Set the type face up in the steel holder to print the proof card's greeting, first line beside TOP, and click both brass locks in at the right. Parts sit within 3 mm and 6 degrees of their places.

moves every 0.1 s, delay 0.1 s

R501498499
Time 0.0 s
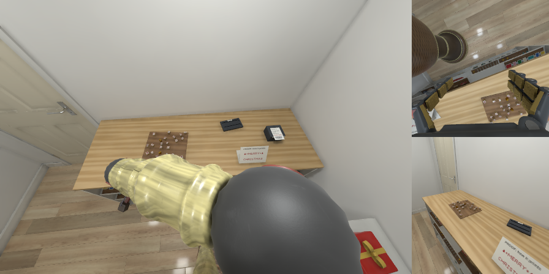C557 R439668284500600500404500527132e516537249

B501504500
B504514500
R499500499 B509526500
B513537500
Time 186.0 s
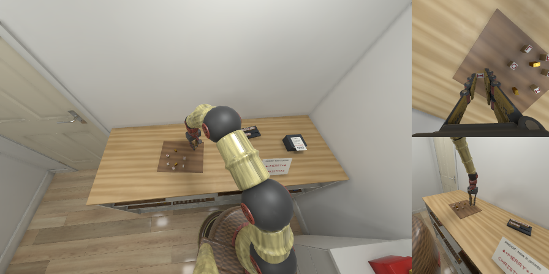C557 R484724378499600500416499446019e515579311

R564498519500530499500
R564498518500530499500
R564498519500531499500
R564499519500530499500
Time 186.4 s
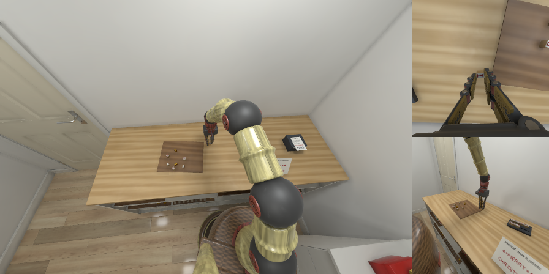C557 R511724387499600499401499489019e530579316

R565499519500530499500
R564498519501530499500
R564497520501530499500
R564498519500530499500
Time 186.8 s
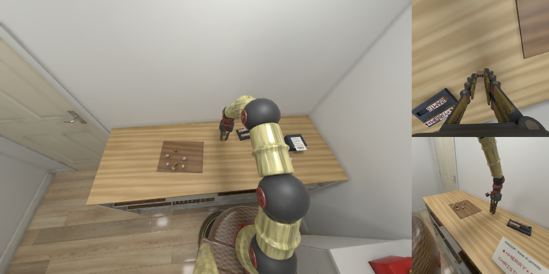C557 R538724395499600500406499534019e545581320

R564499519500530499500
R564499519500530499500
R564498520501530499500
R563498520501530499500
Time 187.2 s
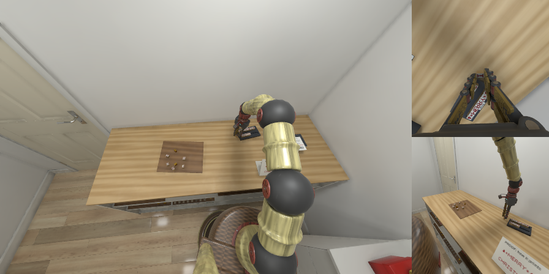C557 R566725404499600499431500572019e559587324

R559500517500528499500
R552503515500524499500
R538506511501518499500
R524508507501511499500
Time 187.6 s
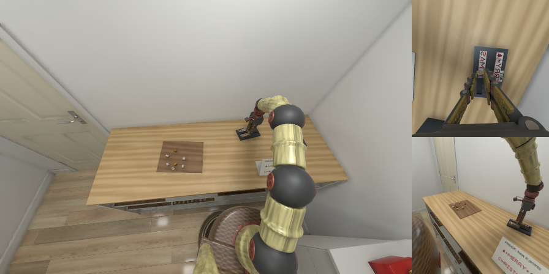C557 R591725412499600499466500594019e572596328

R511508502501505499500
R503506500501502499500
R500504499
hold
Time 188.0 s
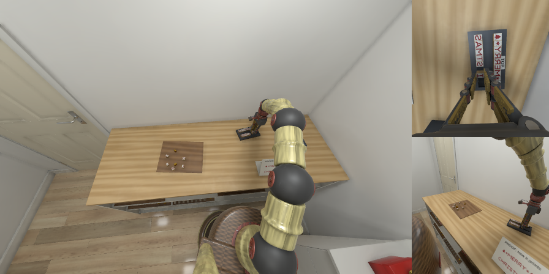C557 R597730414500600500477500597019e575601329

hold
hold
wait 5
R500499498
hold
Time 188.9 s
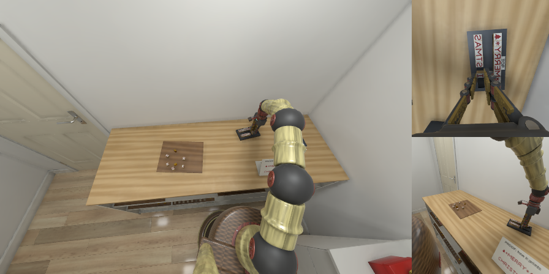C557 R597730414500600500476500597019e575601329

hold
hold
R500500499498500499500
R499503499496500499500
R499505500495500499500
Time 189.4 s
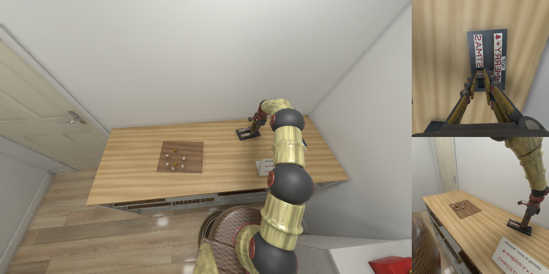C557 R597731414500600499476501597019e575602330

R500505500495501499500
R500503500496502499500
R500503499
R500501498500502500500
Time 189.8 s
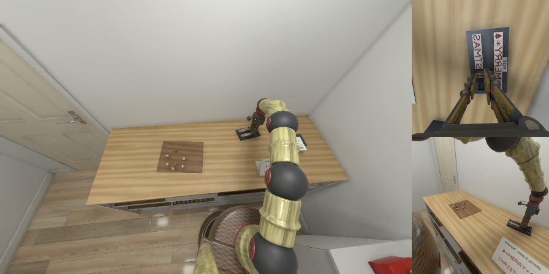C557 R597733415502600491478509597019e574608332

R499500498
R496500498
R494500497500501500500
R492499496501500500500
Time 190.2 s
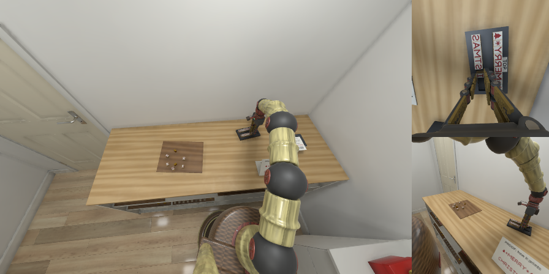C557 R596734415502600491479509597019e574609333

R492499496503499501500
R495500495505498502500
R499501496507498502500
R500501496505498502500
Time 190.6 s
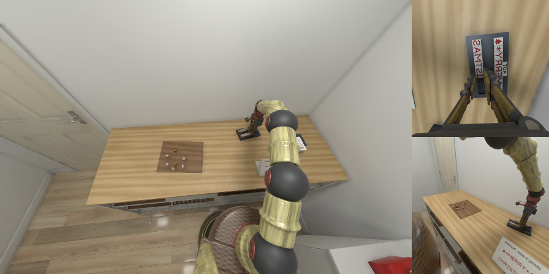C557 R594734414501600496478505597019e573605331

hold
hold
R500499499500500500500
hold
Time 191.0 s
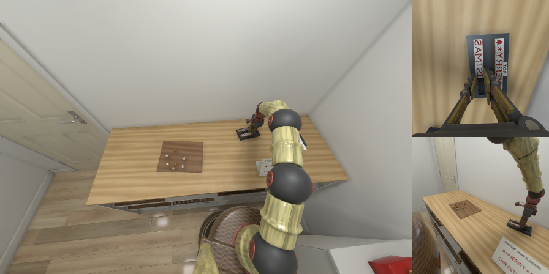C557 R594734414500600500476500597019e574603330

hold
hold
R500498498
hold
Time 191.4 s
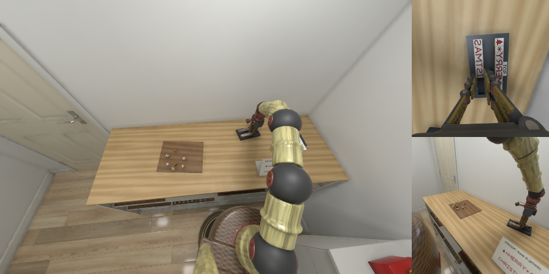C557 R594734414500600500477500597019e574603330

hold
hold
R501498499500500500514
R501498499500500500509
hold
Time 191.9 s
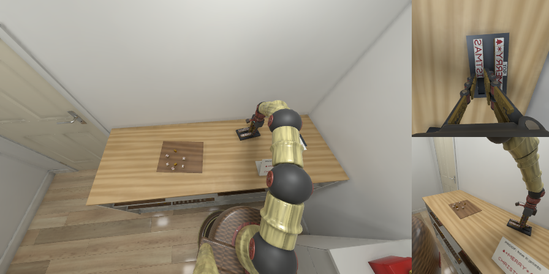C557 R594734413500600500477500597019e574603330

hold
hold
hold
hold
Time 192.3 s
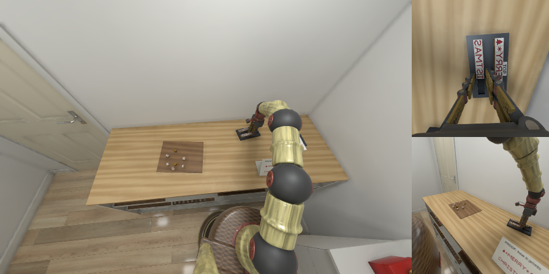C557 R594734413500600500477500597028e574603330

R500498498
R499498498
R498494497
R499489497
R495485496500497500500
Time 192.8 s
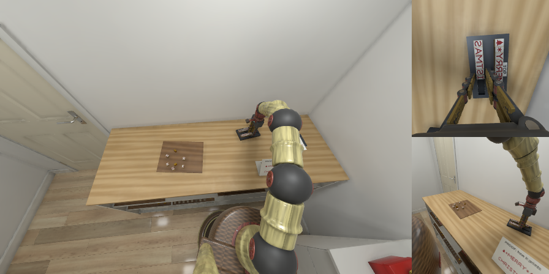C557 R593734413500600500477500597028e573602329

R489484493500492500500
R476487486500483500500
R463491480500474501500
R451495474500467501500
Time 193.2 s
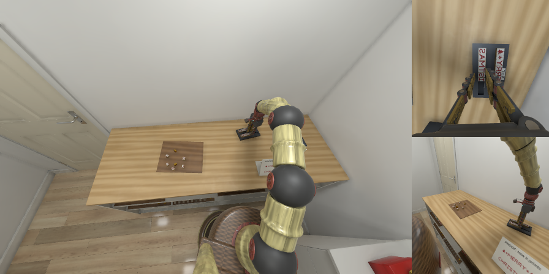C557 R588728410500600500464500593028e570595327

R445497471500462500500
R442498469499460500500
R442498470499460500500
R443498470500460501500
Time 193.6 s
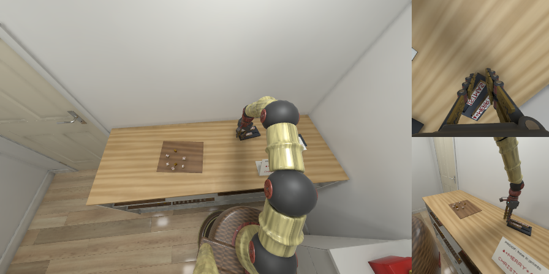C557 R565727399500600500421500561028e558585322

R443498469499460501500
R443498469499460501500
R442498470500460501500
R442498470500460501500
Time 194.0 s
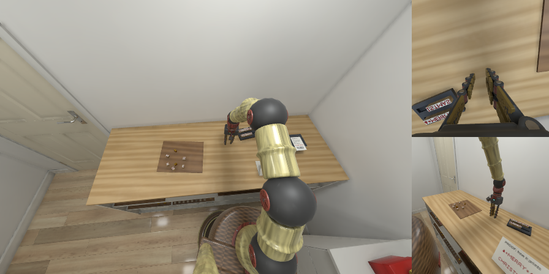C557 R540727387500600500400500505028e545578317

R442498470499460501500
R442498470499459501500
R442498470499459501500
R442498470500460501500
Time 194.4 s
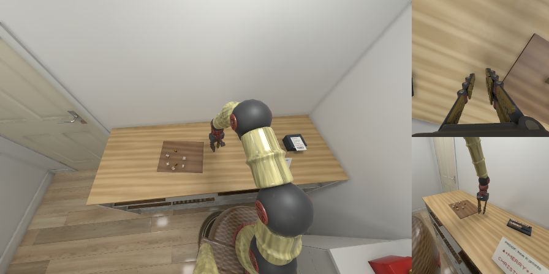C557 R515727374500600500415500447028e531575311

R442498470500460501500
R442499469499460501500
R442498470499460501500
R442498470500460501500
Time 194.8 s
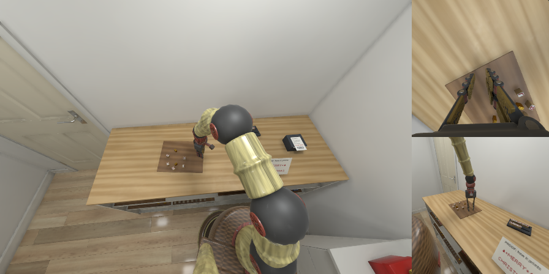C557 R490727362501600500461500408028e516573305

R442498470500460501500
R443499470499460501500
R444499471499461501500
R450500475500466501500
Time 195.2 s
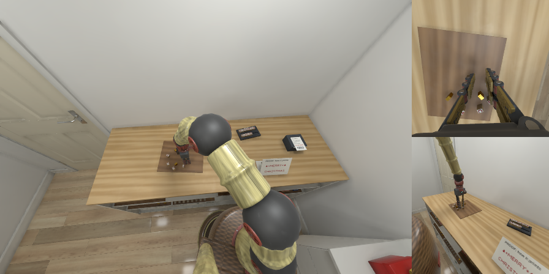C557 R465727349501600500520500402028e503574297

R459499480500472501500
R473499485499481501500
R486498492499490501500
R495498497500496501500
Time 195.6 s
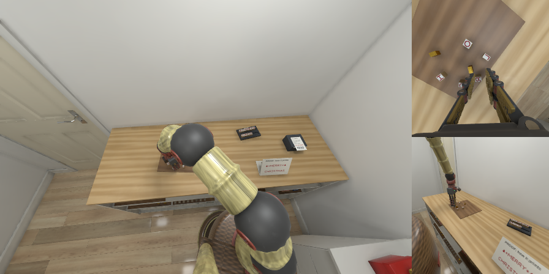C557 R447728340501600500559499419028e493576293

hold
hold
R500499500
R498501501
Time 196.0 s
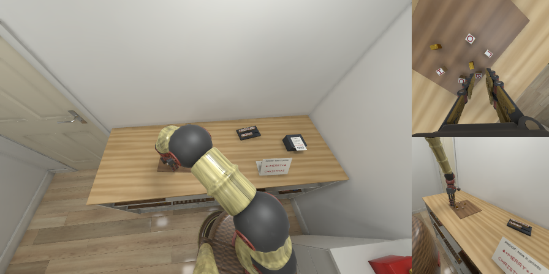C557 R446728340500600500562500421028e492577292

R497504502500500501500
R498507502
R500509501
R500509499
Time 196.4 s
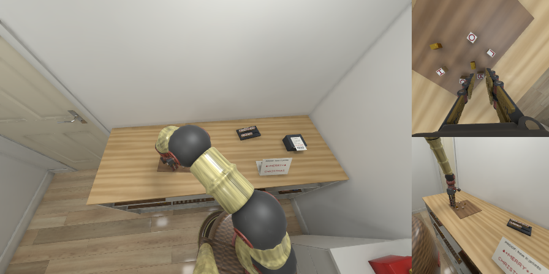C557 R445730341500600500562500421028e492579293

R501508498500500500485
R501505498
R501502499
hold
